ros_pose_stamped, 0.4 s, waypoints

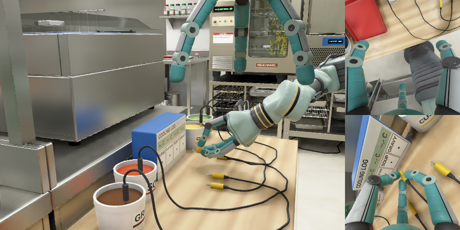R 599 -313 52, 81 -14 -57, -56 9 -82, 11, tips 0 -14 147, 13 6 147, -12 7 147. L 518 44 288, 0 0 -100, 0 -100 0, 142, tips 0 82 147, 71 -41 147, -71 -41 147. Camera 514 453 328, 21 -95 -24, -98 -22 -1
right_pose: {position: {x: 0.5993, y: -0.3132, z: 0.0517}, orientation: {x: -0.573, y: 0.676, z: -0.353, w: 0.299}}
right_gripper: {position: 0.0114}
right_thumb: {thumb_x: 0.0000, thumb_y: -0.0135, thumb_z: 0.1467}
right_index: {index_x: 0.0125, index_y: 0.0064, index_z: 0.1469}
right_middle: {middle_x: -0.0118, middle_y: 0.0065, middle_z: 0.1467}
left_pose: {position: {x: 0.5185, y: 0.0440, z: 0.2880}, orientation: {x: -1.000, y: 0.000, z: 0.001, w: 0.001}}
left_gripper: {position: 0.1421}
left_thumb: {thumb_x: 0.0000, thumb_y: 0.0820, thumb_z: 0.1466}
left_index: {index_x: 0.0711, index_y: -0.0411, index_z: 0.1465}
left_middle: {middle_x: -0.0711, middle_y: -0.0410, middle_z: 0.1465}

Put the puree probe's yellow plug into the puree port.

right_pose: {position: {x: 0.6167, y: -0.2991, z: 0.0517}, orientation: {x: -0.575, y: 0.675, z: -0.353, w: 0.300}}
right_gripper: {position: 0.0000}
right_thumb: {thumb_x: 0.0000, thumb_y: -0.0136, thumb_z: 0.1467}
right_index: {index_x: 0.0045, index_y: 0.0054, index_z: 0.1429}
right_middle: {middle_x: -0.0062, middle_y: 0.0061, middle_z: 0.1442}
left_pose: {position: {x: 0.5184, y: 0.0437, z: 0.2881}, orientation: {x: -1.000, y: 0.000, z: 0.001, w: 0.000}}
